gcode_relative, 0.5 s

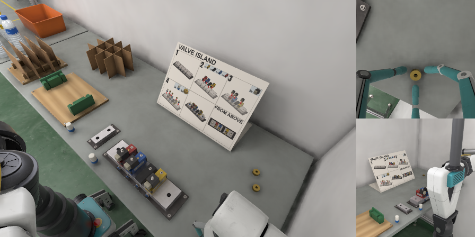R 283 -551 20, 0 0 -100, 0 -100 0, 42, tips 0 -27 199, 24 14 200, -23 14 200. Base. Camera 134 -532 696, 51 42 -75, 65 -76 2

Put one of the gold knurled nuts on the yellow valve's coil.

G91 G1 X0.4 Y-0.4 Z-3.0 A0.0 B0.0 C0.0 S41.9
